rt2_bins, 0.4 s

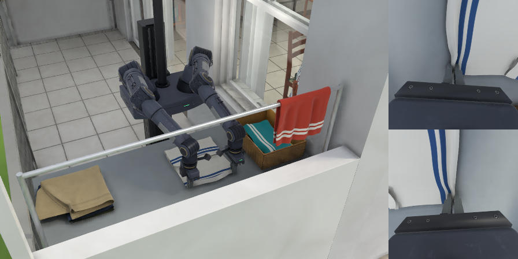R 658 -143 816, 1 0 -100, 100 0 1, 4. L 656 90 816, 0 0 -100, -100 -1 0, 4. Base. Camera 1867 -688 2143, -72 34 -60, 43 90 0

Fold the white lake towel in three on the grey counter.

0 123 128 149 128 128 128 255 124 128 149 128 128 128 250 128 128 128
